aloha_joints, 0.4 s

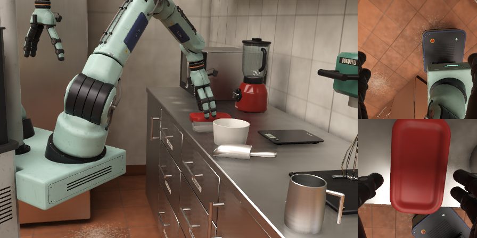R joints -28 45 -34 83 -25 57 128, 712 -248 91, 17 -18 -97, -71 -70 1, 110, tips 0 -66 176, 15 66 178, -15 67 178. L joints -35 -16 -19 119 -55 101 81, 342 295 299, 0 0 -100, 0 -100 0, 152, tips 0 92 177, 15 -91 178, -15 -91 178. Torso joints 521. Camera -732 -995 447, 83 50 -24, 53 -85 4
[-0.608, -0.279, -0.323, 2.071, -0.966, 1.754, 1.406, 1.00, 0.000, 0.092, 0.177, 0.015, -0.091, 0.178, -0.015, -0.091, 0.178, -0.481, 0.792, -0.600, 1.442, -0.429, 0.999, 2.227, 0.72, 0.000, -0.066, 0.176, 0.015, 0.066, 0.178, -0.015, 0.067, 0.178, 0.521]

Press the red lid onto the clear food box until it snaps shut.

[-0.608, -0.279, -0.323, 2.071, -0.966, 1.754, 1.406, 1.00, 0.000, 0.092, 0.177, 0.015, -0.091, 0.178, -0.015, -0.091, 0.178, -0.587, 0.695, -0.635, 1.437, -0.498, 1.157, 2.205, 0.71, 0.000, -0.065, 0.176, 0.015, 0.066, 0.178, -0.015, 0.065, 0.178, 0.521]
